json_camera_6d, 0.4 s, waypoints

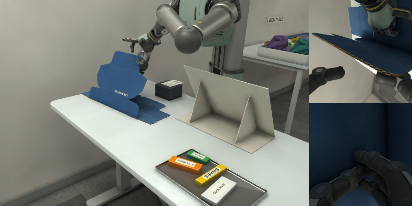R -193 -20 1585, -51 85 -14, -54 -44 -71, 0, tips 0 -2 142, 23 0 147, 0 9 149, -23 1 146. L -105 -238 1451, -63 50 60, 41 86 -28, 40, tips 0 30 128, 23 -99 132, 0 -28 130, -23 -101 131. Base. Camera 1361, 2 -92 -38
{"right": {"position": [-0.193, -0.020, 1.585], "rotation": [0.665, 0.293, -0.687, -0.541, -0.445, -0.714], "gripper": 0.000, "thumb": [0.000, -0.002, 0.142], "index": [0.023, 0.000, 0.147], "middle": [0.000, 0.009, 0.149], "ring": [-0.023, 0.001, 0.146]}, "left": {"position": [-0.105, -0.238, 1.451], "rotation": [0.661, -0.071, 0.747, 0.414, 0.864, -0.285], "gripper": 0.040, "thumb": [0.000, 0.030, 0.128], "index": [0.023, -0.099, 0.132], "middle": [0.000, -0.028, 0.130], "ring": [-0.023, -0.101, 0.131]}, "base": [0.000, 0.000, 0.000]}

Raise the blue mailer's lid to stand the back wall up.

{"right": {"position": [-0.192, -0.015, 1.590], "rotation": [0.665, 0.297, -0.685, -0.545, -0.434, -0.718], "gripper": 0.000, "thumb": [0.000, -0.002, 0.142], "index": [0.023, -0.002, 0.145], "middle": [0.000, -0.002, 0.145], "ring": [-0.023, -0.002, 0.145]}, "left": {"position": [-0.099, -0.235, 1.460], "rotation": [0.661, -0.104, 0.743, 0.436, 0.859, -0.268], "gripper": 0.040, "thumb": [0.000, 0.029, 0.129], "index": [0.023, -0.103, 0.128], "middle": [0.000, -0.028, 0.131], "ring": [-0.023, -0.103, 0.128]}, "base": [0.000, 0.000, 0.000]}
